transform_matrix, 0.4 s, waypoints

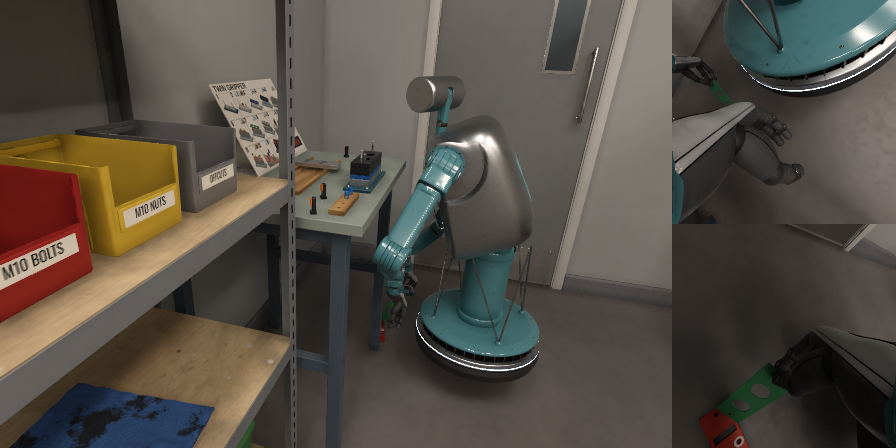R 338 -250 153, 29 22 -93, -73 -58 -36, 0, tips 15 42 123, 23 48 125, 6 49 124. L 299 190 272, 12 46 -88, 22 85 48, 42, tips 16 -18 124, 24 -75 126, 6 -75 125. Base. Camera 87 1522 1210, 30 -88 -37, -94 -33 3
right matrix: 0.620 -0.731 0.286 0.338 -0.785 -0.579 0.220 -0.250 0.004 -0.361 -0.933 0.153; gripper: 0.000; thumb: 0.015 0.042 0.123; index: 0.023 0.048 0.125; middle: 0.006 0.049 0.124
left matrix: -0.968 0.221 0.118 0.299 0.250 0.851 0.463 0.190 0.002 0.477 -0.879 0.272; gripper: 0.042; thumb: 0.016 -0.018 0.124; index: 0.024 -0.075 0.126; middle: 0.006 -0.075 0.125
base: 0.000 0.000 0.000

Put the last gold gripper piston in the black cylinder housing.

right matrix: 0.620 -0.731 0.285 0.337 -0.785 -0.579 0.222 -0.250 0.002 -0.362 -0.932 0.152; thumb: 0.017 0.067 0.111; index: 0.019 0.033 0.118; middle: 0.005 0.032 0.113
left matrix: -0.968 0.221 0.117 0.299 0.250 0.850 0.464 0.189 0.003 0.479 -0.878 0.272; thumb: 0.015 -0.018 0.124; middle: 0.006 -0.075 0.126
base: 0.034 -0.104 0.188
